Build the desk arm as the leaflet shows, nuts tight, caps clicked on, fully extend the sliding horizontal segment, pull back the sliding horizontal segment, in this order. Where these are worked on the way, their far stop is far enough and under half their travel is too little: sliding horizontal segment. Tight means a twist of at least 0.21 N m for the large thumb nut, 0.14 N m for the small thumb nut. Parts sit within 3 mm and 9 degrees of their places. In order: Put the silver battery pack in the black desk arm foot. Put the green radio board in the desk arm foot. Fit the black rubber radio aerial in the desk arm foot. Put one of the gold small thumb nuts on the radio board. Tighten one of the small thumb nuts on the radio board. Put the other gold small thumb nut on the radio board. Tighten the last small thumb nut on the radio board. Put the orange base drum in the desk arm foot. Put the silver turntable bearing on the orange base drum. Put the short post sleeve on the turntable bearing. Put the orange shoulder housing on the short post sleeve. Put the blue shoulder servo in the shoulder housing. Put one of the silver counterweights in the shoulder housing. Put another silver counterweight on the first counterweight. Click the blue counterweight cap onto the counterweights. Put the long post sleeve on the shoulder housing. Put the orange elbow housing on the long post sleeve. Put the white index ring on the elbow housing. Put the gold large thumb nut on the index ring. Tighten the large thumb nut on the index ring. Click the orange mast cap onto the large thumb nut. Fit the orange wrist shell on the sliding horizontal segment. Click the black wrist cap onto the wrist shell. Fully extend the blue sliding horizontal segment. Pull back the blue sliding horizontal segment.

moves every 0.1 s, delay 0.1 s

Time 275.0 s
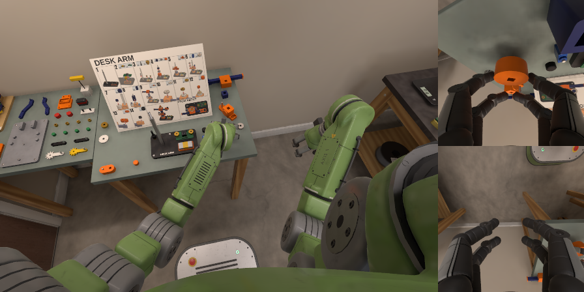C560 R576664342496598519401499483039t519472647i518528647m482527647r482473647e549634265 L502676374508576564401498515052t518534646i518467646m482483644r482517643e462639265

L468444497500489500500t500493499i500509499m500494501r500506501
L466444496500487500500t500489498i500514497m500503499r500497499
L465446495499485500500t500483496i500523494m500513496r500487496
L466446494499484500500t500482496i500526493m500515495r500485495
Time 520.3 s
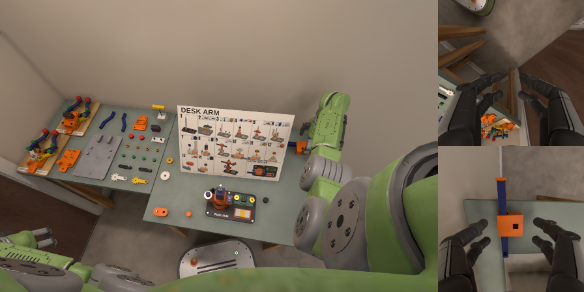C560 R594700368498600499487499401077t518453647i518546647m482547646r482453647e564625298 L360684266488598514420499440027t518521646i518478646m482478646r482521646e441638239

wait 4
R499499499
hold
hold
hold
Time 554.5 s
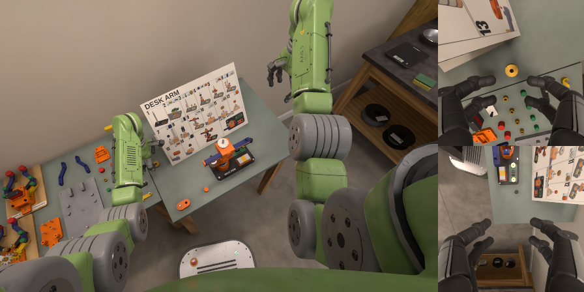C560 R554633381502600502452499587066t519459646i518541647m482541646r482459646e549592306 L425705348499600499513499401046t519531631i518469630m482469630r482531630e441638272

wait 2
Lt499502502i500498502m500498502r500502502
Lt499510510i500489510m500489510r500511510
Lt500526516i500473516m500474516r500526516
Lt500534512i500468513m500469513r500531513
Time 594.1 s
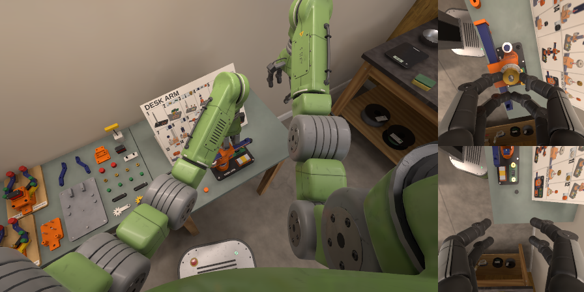C560 R553634381502600502452499587066t519459646i518541647m482541646r482459646e548593306 L508664349501600501497499600024t518520646i518480647m482494642r482507642e471619281

L497500490500560500500i499520493m500503499
L495499490500560500500i499519493r500497499
L493500492500560500500t500488495i499518493m500502499r500498499
L492500494500560500500t500488496i499517494m500501499r500499499
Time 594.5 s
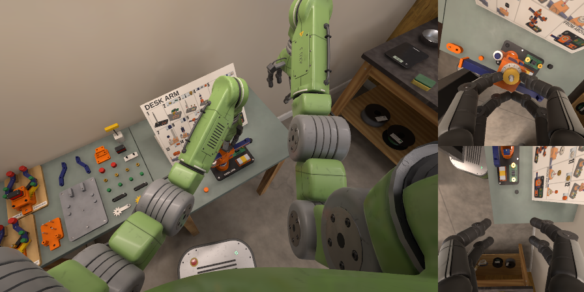C560 R553634381502600502452499587066t519459646i518541647m482541646r482459646e548593307 L507664345502600500573498568024t519520647i518480647m482494642r482507642e470618278

L491499495500561500500t500489496i499516495m500500499r500501500
L490499496500561500500i499516495
L490500498500561500500i499516494m500501500r500499500
L490500500500559500500t499488496i499518494m500502500r500497499
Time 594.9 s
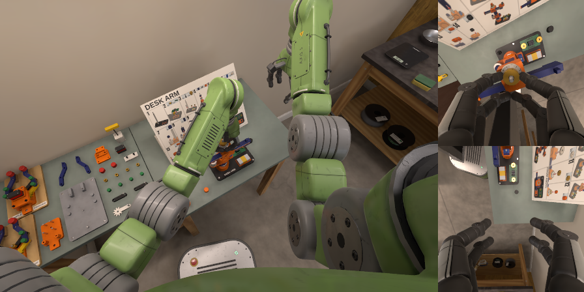C560 R554634381502600502452499587066t519459646i518541647m482541646r482459646e548593307 L503664343501600499599499489024t520520647i518480647m482493642r482508642e468615276

L491500500500553500500i499519493m500503499
L492500499499544500500i499517494
L495499499500527500500i499516494m500502499r500498499
L498499499500511500500
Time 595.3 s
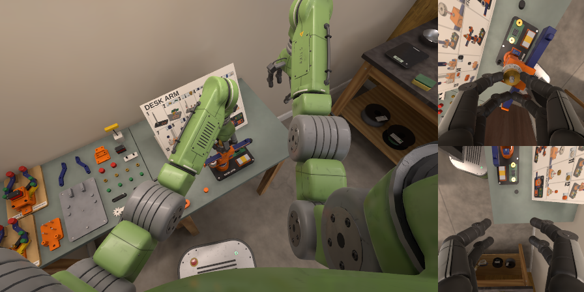C560 R553634381502600502452499587066t519459646i518541647m482541646r482459646e548593306 L500664344501600498575498434024t520521647i518481647m482494642r482508642e467612276

Lt499488496i499515495m500501500r500499500
Lt499489496i499514495m500499500r500500501
Lt499492497i500511497r500501500
L499500498500499500500t500497499i500504499m500501500r500500499
L499500498500498500500t500501500i500499500m500501500
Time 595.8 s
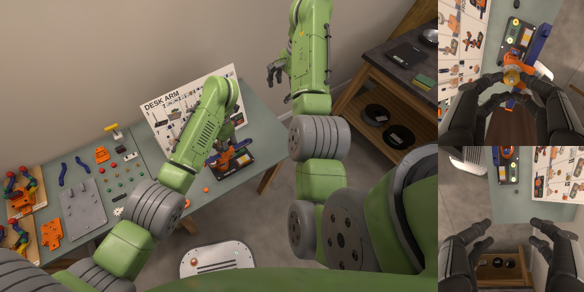C560 R553634381502600502452499587066t519459646i518541647m482541646r482459646e548593306 L499664344500600498574498433024t520521647i518480647m482493642r482508643e467611276

L499500498500495500500t500501500i500499500m500499500r500501500
L500499497500490500500t500502500i500498500m500498500r500502500
L503499496500472500500t500502500i500498500m500497500r500503500
L506499496500454500500t499504499i500496499m500492501r500508501
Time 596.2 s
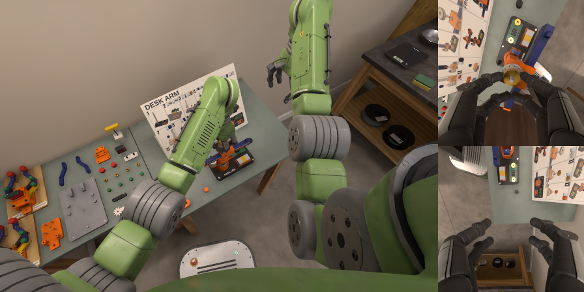C560 R554634381502600502452499587066t519459646i518541647m482541646r482459646e548593307 L500664344501600498581498441029t520523647i518478647m482492642r482510642e467612276

L508499497500443500500t499502500m500488503r500510503
L509499498500441500500t499500500i500499500m500488503r500510503
L508498500501441500500m500491503r500508503
L507498502501441500500
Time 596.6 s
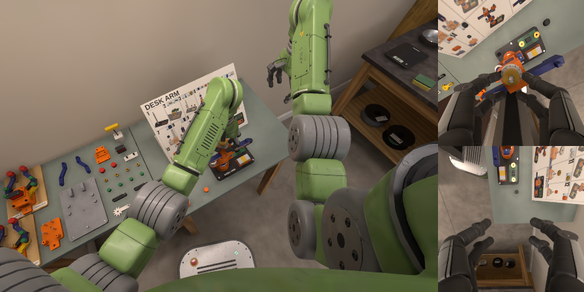C560 R554634381502600502452499587066t519459646i518541647m482541646r482459646e548593307 L504664343501600499599499517034t519525647i518475646m482480645r482520645e469616277

L507499503500441500500m500497501r500503501
L506500504500441500500
L505500506500441499500
L502500507501441500500m500499500
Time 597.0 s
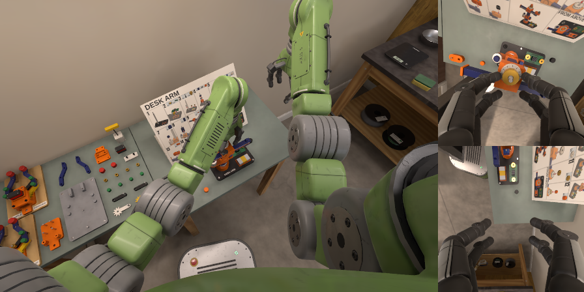C560 R554634381502600502452499587066t519459646i518541647m482541646r482459646e548593307 L508664346501600501554499584033t519525647i518476647m482476647r482524646e471619280

L500499507500441500500
L499499506500441500500
L497499507500441500500
L495499506501442500500
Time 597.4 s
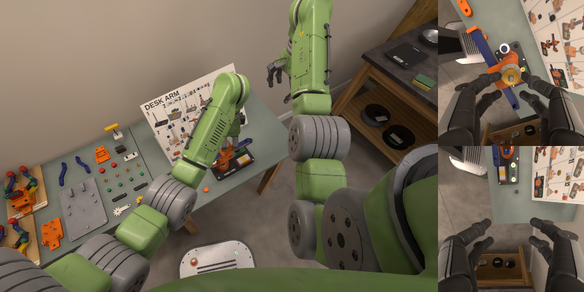C560 R554634381502600502452499587066t519459646i518541647m482541646r482459646e548593306 L508664350500600502473499596033t519525647i518476647m482476647r482524647e472620283

L495499505501448500500
L495499504500457500500
L496499502500474500500
hold
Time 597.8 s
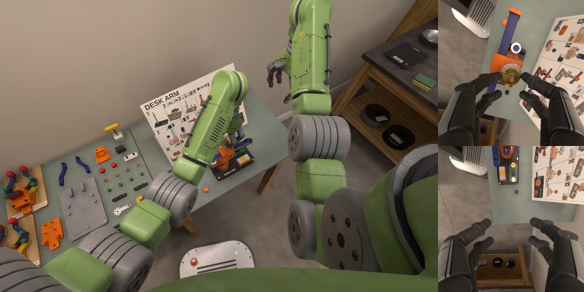C560 R554634381502600502452499587066t519459646i518541647m482541646r482459646e548593307 L505664353499600501418498558033t519525647i518476647m482476647r482524647e472621285

hold
hold
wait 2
Lt500494500i500505500m500505500r500495500
L499499498
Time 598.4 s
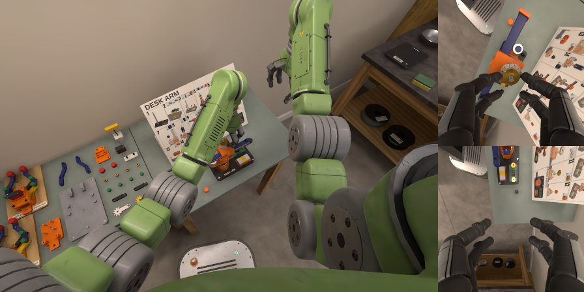C560 R554634381502600502452499587066t519459646i518541647m482541646r482459646e548593307 L505664353499600502417498555032t519524647i518476647m482476647r482524647e472621285

L499499497500501500500t500494500i500505500m500505500r500495500
Lt500500499i500500499m500505500r500495500
Lt500500499i500500499m500505500r500495500
L500500499500501500500m500505500r500495500
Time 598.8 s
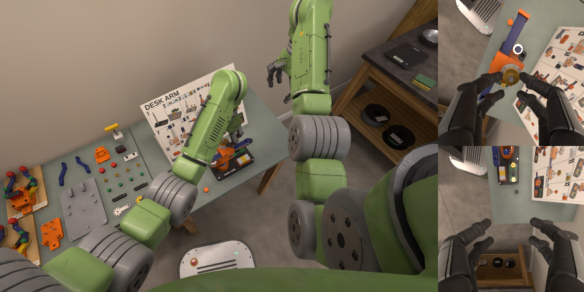C560 R554634381502600502452499587066t519459646i518541647m482541646r482459646e548593306 L505664353499600502417498556028t519522647i518478647m482482647r482517647e472621284

L500499499500502500500m500505500r500495500
L499499499500502499500m500505500r500495500
L499499498500503499500m500505500r500495500
L500499498500505500500m500505500r500495500
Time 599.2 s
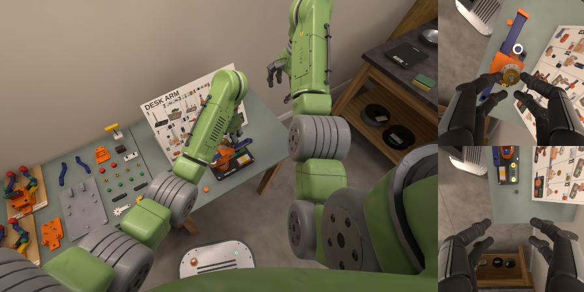C560 R554634381502600502452499587066t519459646i518541647m482541646r482459646e548593307 L505664353499600501418499558028t519522647i518478646m482488647r482511647e472621285

L501499498500508500500m500505500r500495500
L501499498501510500500m500505500r500495500
L500499498501507500500t500493498i500509498m500508496r500492496
Lt500480492i500527489m500525485r500475485
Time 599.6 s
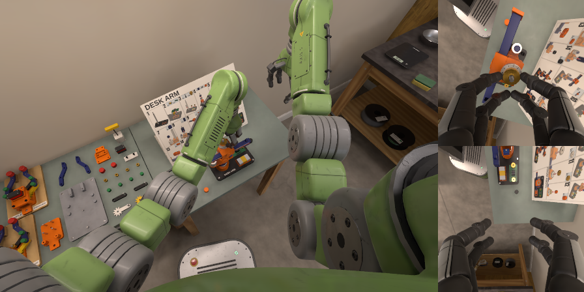C560 R554634381502600502452499587066t519459646i518541647m482541646r482459646e548593306 L506664353499600502426498567028t519522647i518478646m482493647r482507647e472621284

Lt500469484i500540477m500537471r500463471
Lt500467482i500543473m500539468r500461468
L499499499500501500500m500539469r500461469
L500498498500507500500
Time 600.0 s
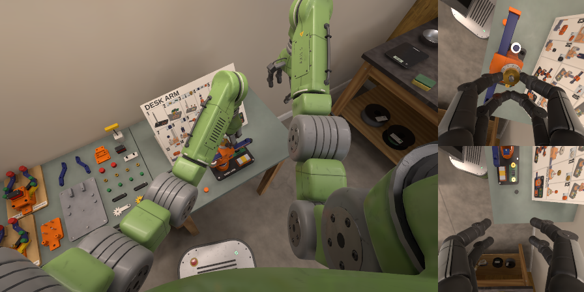C560 R554634381502600502452499587066t519459646i518541647m482541646r482459646e548593306 L506664353499600502426498568023t519519646i518481645m482495645r482504645e472621284

L501498497500513500500
L501498497500510500500
hold
L499498498500501500500
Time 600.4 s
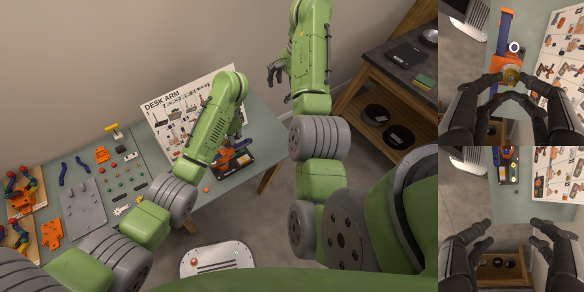C560 R554634381502600502452499587066t519459646i518541647m482541646r482459646e548593306 L506664352500600502435498576022t519519646i518481645m482495645r482504645e472621284

hold
hold
hold
hold
L500498497500507500500
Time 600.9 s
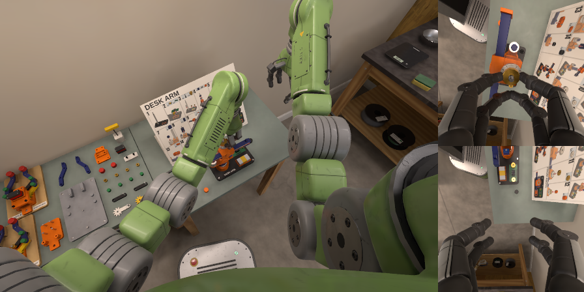C560 R554634381502600502452499587066t519459646i518541647m482541646r482459646e548593306 L506664352500600502435498576022t519519646i518481645m482495645r482504645e472621283

L500499497500513500500
L500499497500512500500
hold
hold
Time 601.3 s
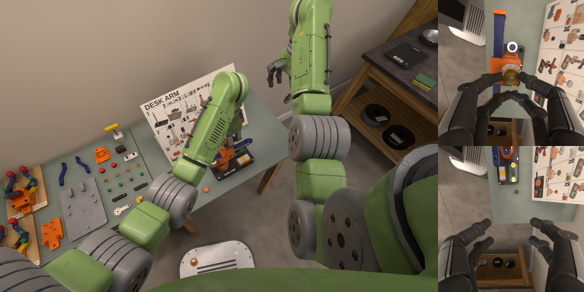C560 R554634381502600502452499587066t519459646i518541647m482541646r482459646e548593306 L507665352500600502446498584022t520519645i518481645m482495645r482504645e472621283

hold
L499499498500504500500
L500499497500508500500
hold
hold
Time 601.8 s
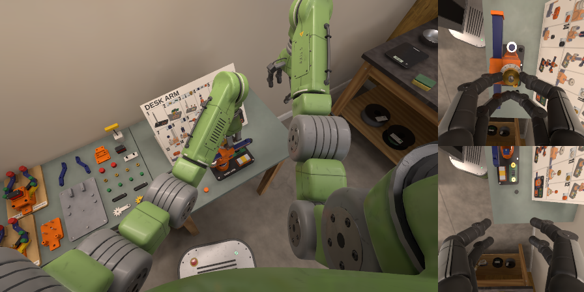C560 R554634381502600502452499587066t519459646i518541647m482541646r482459646e548593306 L507665352500600502451498587022t520519645i518481645m482495645r482504645e472621283

hold
Lt499483493i501524489m500522487r500478487
Lt500501500i500501500m500501500r500499500
Li500499500m500499500r500501500
Lt500501500i500499500m500499500r500501500
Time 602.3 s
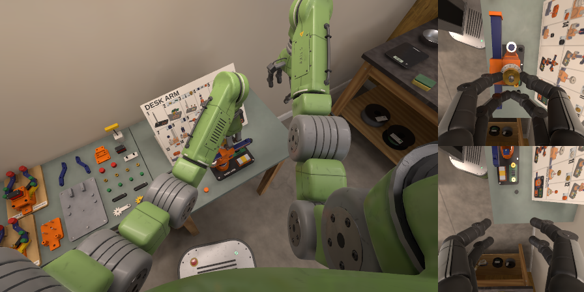C560 R554634381502600502452499587066t519459646i518541647m482541646r482459646e548593306 L507664351500600502451499587026t520521646i518479646m482493646r482506646e472621283

Lt500501500i500499500m500499499r500501499
Lt500502500i500498500m500498500r500502500
Lt499508500i500491500m500488500r500512500
Lt499508500m500483501r500518501
Lt499505500i500495500m500485501
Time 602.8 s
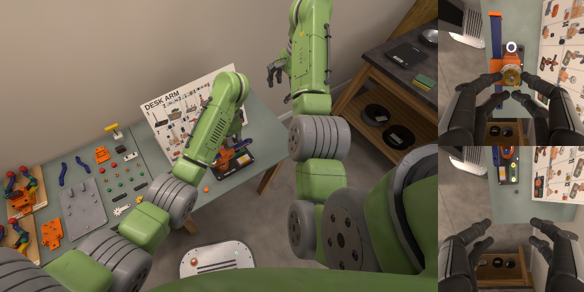C560 R554634381502600502452499587066t519459646i518541647m482541646r482459646e548593307 L507665351500600502452499588037t520527646i518474646m482486646r482513646e472621283

Lt499500501i500500501
Lt499497500i500503500m500496500r500504500
Lt500497500i500503500m500498500
hold
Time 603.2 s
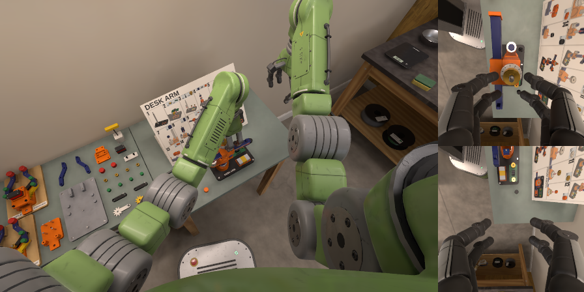C560 R554634381502600502452499587066t519459646i518541647m482541646r482459646e548593307 L507665352500600502452499588040t518528646i518472646m482475646r482526646e472621283

hold
R489503497498500501500t500506500i500494500m500494500r500506500 L499498499
R477507494496500502500t500511500i500489500m500489500r500511500 L497496498
R464510490495499502500t500505500i500493500m500493500r500507500 L489493494
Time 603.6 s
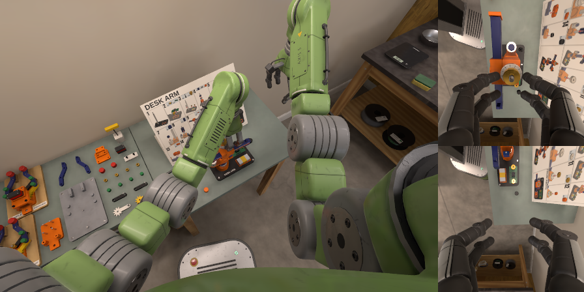C560 R549636380500600499452501587055t519465646i518536647m482536646r482464647e547593307 L507664352500600502452498588037t519527646i518474646m482474646r482526646e472621283

R457510487496498502500t500515497i500477495m500477495r500523495 L479491489
R452508481498496501500t500503500i500497500m500497500r500503500e483502490 L466488486e492502494
R452504477500495500500t500508499i500489498m500490498r500510498 L456486486
R453498473501494498500t500497501i500507502m500507502r500493502 L448483490
